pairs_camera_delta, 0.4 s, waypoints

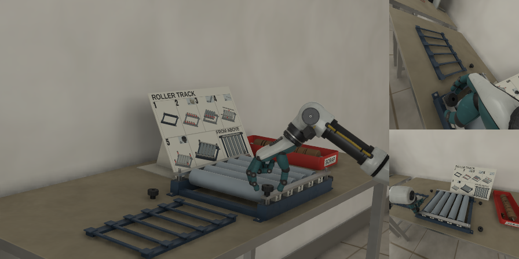R 197 151 1571, -5 98 20, -100 -6 7, 47, tips 15 15 124, 24 77 125, 6 78 125, -10 40 66, -21 39 59. Base. Camera 532, 5 -98 -19

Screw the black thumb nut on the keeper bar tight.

position x=+0 y=+0 z=+0 rotation rx=+1.3 ry=-34.6 rz=-6.6 grip=+1 thumb thumb_x=+0 thumb_y=-1 thumb_z=+0 index index_x=+0 index_y=+0 index_z=+0 middle middle_x=+0 middle_y=+1 middle_z=+0 ring ring_x=+0 ring_y=+0 ring_z=-1 little little_x=+0 little_y=+0 little_z=+0 | base forward=+0 left=+0 turn_left=+0.0
